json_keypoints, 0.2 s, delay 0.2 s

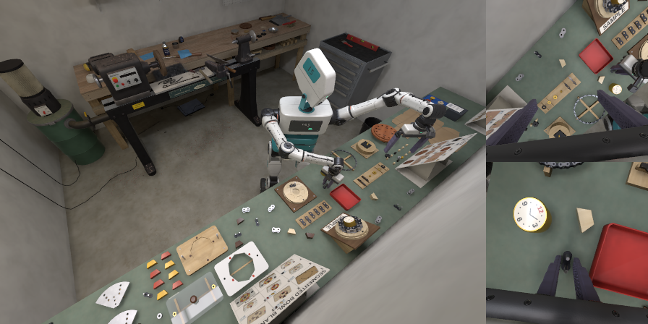R 409 168 883, -7 7 -100, 75 66 0, 26. L 410 446 1247, 0 0 -100, 0 -100 0, 128. Base. Camera 1167 -365 2095, -61 -3 -79, -3 100 -1
{"right": {"points": [417.1, 160.0, 1002.7, 392.0, 153.3, 883.3, 426.1, 183.5, 883.1]}, "left": {"points": [409.6, 445.7, 1367.0, 409.7, 371.7, 1247.0, 409.6, 519.7, 1247.0]}, "base": [0.0, 0.0, 0.000]}

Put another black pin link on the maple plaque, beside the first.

{"right": {"points": [416.8, 159.5, 1000.7, 391.8, 153.3, 881.3, 425.9, 183.5, 881.2]}, "base": [-0.2, 0.0, 0.000]}
